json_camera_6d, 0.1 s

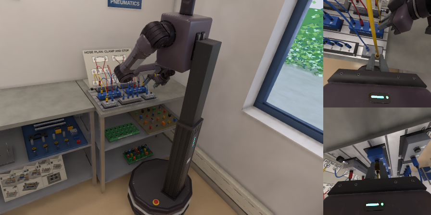R -141 -191 1648, -63 75 18, 39 51 -77, 13. L -45 -162 1523, -48 43 77, 76 -24 61, 13. Base. Camera 1612, 14 -85 -51
{"right": {"position": [-0.141, -0.191, 1.648], "rotation": [0.670, 0.415, 0.615, 0.386, 0.512, -0.767], "gripper": 0.013}, "left": {"position": [-0.045, -0.162, 1.523], "rotation": [-0.446, -0.871, 0.208, 0.755, -0.241, 0.610], "gripper": 0.013}, "base": [0.000, 0.000, 0.000]}

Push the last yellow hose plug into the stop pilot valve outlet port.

{"right": {"position": [-0.142, -0.189, 1.650], "rotation": [0.668, 0.418, 0.616, 0.385, 0.514, -0.767], "gripper": 0.000}, "left": {"position": [-0.045, -0.162, 1.524], "rotation": [-0.446, -0.871, 0.208, 0.755, -0.241, 0.610], "gripper": 0.000}, "base": [0.000, 0.000, 0.000]}
